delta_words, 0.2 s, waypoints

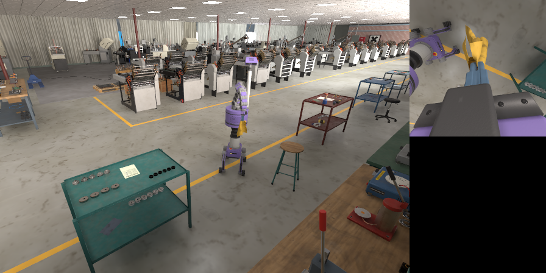R 471 966 2510, 0 100 -1, -22 0 -97, 2. Base. Camera 1256, 0 43 90, 100 0 0

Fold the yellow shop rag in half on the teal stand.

R left 1 down 1 near 2 tipaway 0 close 2 B525489489
